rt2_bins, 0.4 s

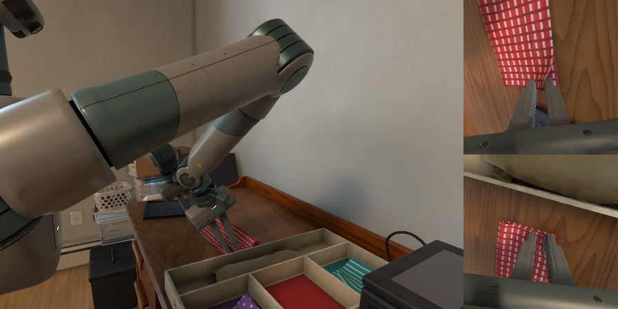R 531 17 28, 44 1 -90, -90 -2 -44, 17. L 528 252 28, 44 1 -90, -90 -1 -44, 16. Base. Camera 158 -584 423, 52 84 -18, 85 -52 2

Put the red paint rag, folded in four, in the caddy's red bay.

0 126 128 131 128 129 128 223 125 129 132 128 130 128 223 128 128 128
